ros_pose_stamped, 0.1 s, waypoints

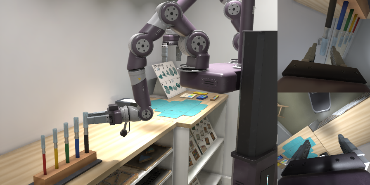R 350 9 1251, 0 0 -100, 0 100 0, 94. L 275 557 1050, 50 86 -8, -86 51 0, 47. Base. Camera -739 1174 1396, 74 -64 -20, -65 -76 0
right_pose: {position: {x: 0.3500, y: 0.0088, z: 1.2512}, orientation: {x: 0.000, y: -1.000, z: 0.001, w: 0.000}}
right_gripper: {position: 0.0940}
left_pose: {position: {x: 0.2754, y: 0.5574, z: 1.0500}, orientation: {x: -0.366, y: 0.637, z: 0.337, w: 0.589}}
left_gripper: {position: 0.0474}
base: {forward: 0.0000, left: 0.0000, turn_left: 0.000}

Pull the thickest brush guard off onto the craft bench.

right_pose: {position: {x: 0.3499, y: 0.0087, z: 1.2512}, orientation: {x: 0.000, y: -1.000, z: 0.001, w: 0.000}}
left_pose: {position: {x: 0.2821, y: 0.5668, z: 1.0494}, orientation: {x: -0.358, y: 0.625, z: 0.345, w: 0.601}}
base: {forward: 0.0005, left: 0.0001, turn_left: -0.001}
